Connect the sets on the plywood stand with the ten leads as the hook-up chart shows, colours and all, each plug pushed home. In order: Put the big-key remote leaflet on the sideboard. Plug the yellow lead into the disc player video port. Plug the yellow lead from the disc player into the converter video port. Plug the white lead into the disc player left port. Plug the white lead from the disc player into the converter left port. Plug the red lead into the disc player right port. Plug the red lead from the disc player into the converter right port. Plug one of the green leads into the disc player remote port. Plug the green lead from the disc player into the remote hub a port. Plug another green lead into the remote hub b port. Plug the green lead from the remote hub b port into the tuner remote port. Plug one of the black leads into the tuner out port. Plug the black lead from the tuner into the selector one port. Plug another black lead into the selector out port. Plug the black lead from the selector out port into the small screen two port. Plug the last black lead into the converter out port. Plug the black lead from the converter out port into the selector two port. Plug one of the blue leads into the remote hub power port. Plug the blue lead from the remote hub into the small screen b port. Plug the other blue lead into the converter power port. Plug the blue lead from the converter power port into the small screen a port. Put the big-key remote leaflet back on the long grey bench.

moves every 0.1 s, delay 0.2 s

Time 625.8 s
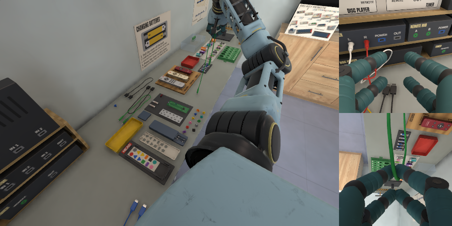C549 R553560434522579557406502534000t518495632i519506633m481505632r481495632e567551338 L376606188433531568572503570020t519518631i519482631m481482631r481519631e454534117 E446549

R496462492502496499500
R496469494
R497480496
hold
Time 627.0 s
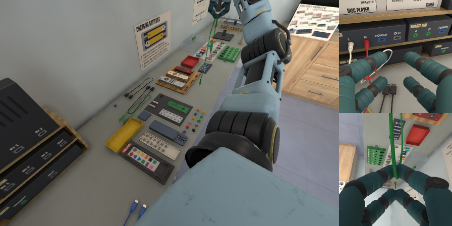C549 R550542431520577561404502529000t518495632i519506633m481505632r481495632e563544339 L376606188433531568572503569020t519518631i519482631m481482631r481519631e454534117 E446549

hold
hold
hold
hold
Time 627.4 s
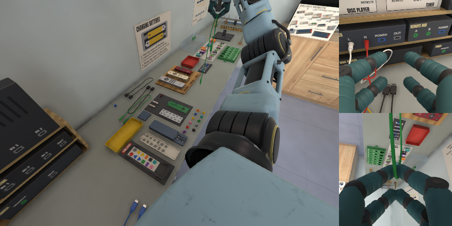C549 R550542431520577560404502529000t518495632i519506633m481505632r481495632e563544339 L376606188433531568572503569020t519518631i519482631m481482631r481519631e454534117 E446549

hold
hold
hold
hold
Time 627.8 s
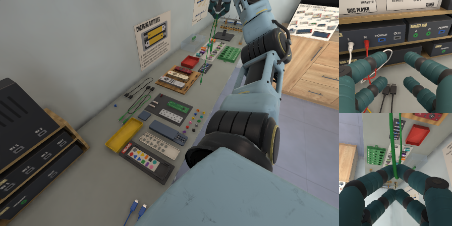C549 R550542431520577560404502529000t518495632i519506633m481505632r481495632e563544339 L376606188433531568572503569020t519518631i519482631m481482631r481519631e454534117 E446549

hold
hold
hold
hold
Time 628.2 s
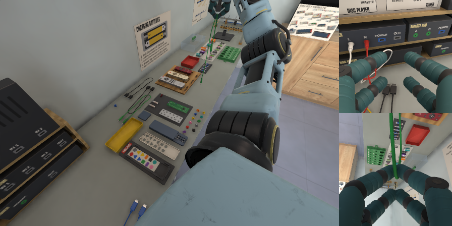C549 R550542431520577560404502529000t518495632i519506633m481505632r481495632e563544339 L376606188433531568572503569020t519518631i519482631m481482631r481519631e454534117 E446549

hold
hold
hold
R498498499500499500500
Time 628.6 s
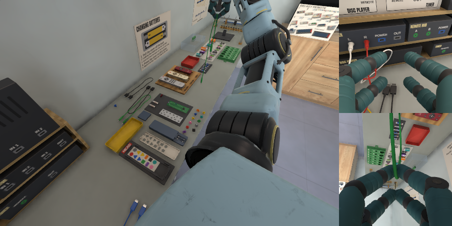C549 R550542431520577560404502529000t518495632i519506633m481505632r481495632e563544339 L376606188433531568572503569020t519518631i519482631m481482631r481519631e454534117 E446549

R490493498500496500500
R474484496501492500500
R454471493501487500500
R433459485501480500500e484468501
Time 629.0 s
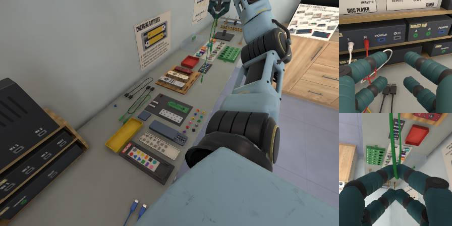C549 R549541431519577561404502528000t518495632i519506633m481505632r481495632e563543339 L376606188433531568572503569020t519518631i519482631m481482631r481519631e454534117 E446549

R415448474501474500500e483457497
R402441457502469501500e485450490
R396440438502465501500e491446481
R402449419502463501500e502450473
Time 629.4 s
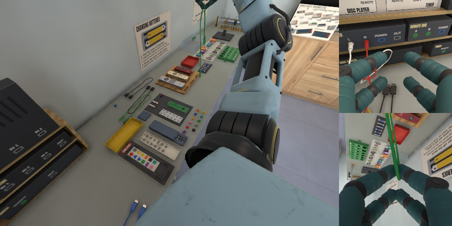C549 R530531428508577564400502509000t518495632i519506633m481505632r481495632e559535339 L376606188433531568572503570020t519518631i519482631m481482631r481519631e454534117 E446549

R418467409502465501500e516459468
R441489408501470502500e528475468
R464510416500476502500e535490470
R482524428499481502500e538502474
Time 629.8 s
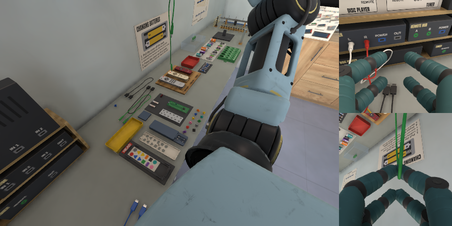C549 R497514405483574565404503472000t518496632i519506633m481505632r481495632e558519333 L376606188433531568572503570020t519518631i519482631m481482631r481519631e455534117 E446549

R494531440499486502500e537510477
R501533451499490501500e534512479
R505532459499493501500e529512479
R506529467499495501500e525511480
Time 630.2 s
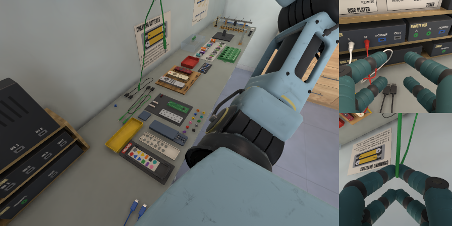C549 R488520379467572561413502450000t518496632i519506633m481505632r481495632e572518322 L376606188433531568572503569020t519518631i519482631m481482631r481519631e454534117 E446549

R507525473e520509482
R506520480499498500500e515506486
R504513487e510503490
R503507493
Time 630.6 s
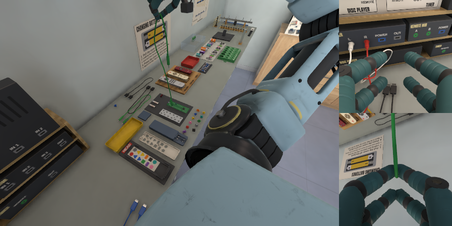C549 R489527369463572559416502446000t518496632i519506633m481505632r481495632e578521318 L376606188433531568572503569020t519518631i519482631m481482631r481519631e454534117 E446549

hold
hold
hold
hold
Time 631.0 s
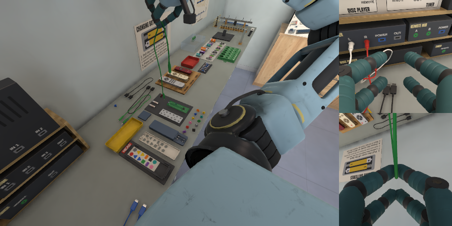C549 R490531366463572559416501445000t518495632i519506633m481505632r481495632e581522315 L376606188433531568572503569020t519518631i519482631m481482631r481519631e454534117 E446549

hold
hold
R501500500
hold
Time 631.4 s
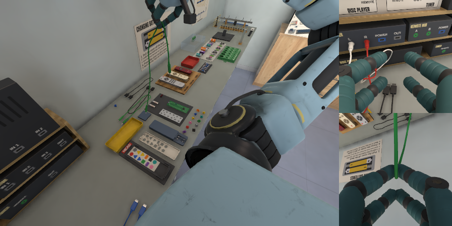C549 R490531366463572558416501445000t518495632i519506633m481505632r481495632e581522315 L376606188433531568572503569020t519518631i519482631m481482631r481519631e454534117 E446549

hold
hold
R500500500
hold
